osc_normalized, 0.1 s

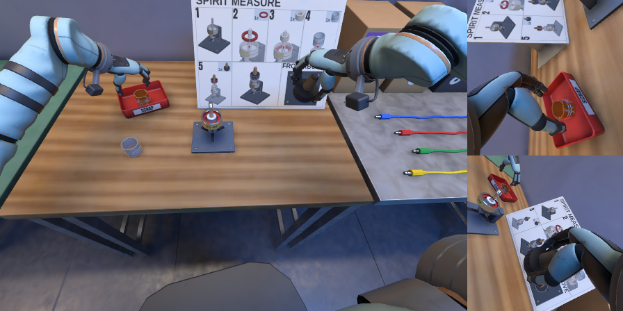R 462 -270 189, 28 -3 -96, 88 39 25, 44, tips 13 10 104, 19 66 105, 4 67 106. L 683 124 88, 31 16 -94, -45 89 0, 62, tips 13 -2 105, 18 -76 105, 3 -76 105. Base. Camera 149 -21 453, 55 -17 -82, -24 -97 4

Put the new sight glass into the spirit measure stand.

[-0.001, 0.003, 0.001, 0.000, 0.000, 0.000, 0.28, 0.000, 0.000, 0.000, 0.000, 0.000, 0.000, 0.000, 0.000, 0.000, -0.116, 0.020, 0.010, 0.004, -0.004, -0.126, -0.53, 0.000, 0.000, 0.000, 0.000, 0.000, 0.000, 0.000, 0.000, 0.000, 0.000, 0.000, 0.000]
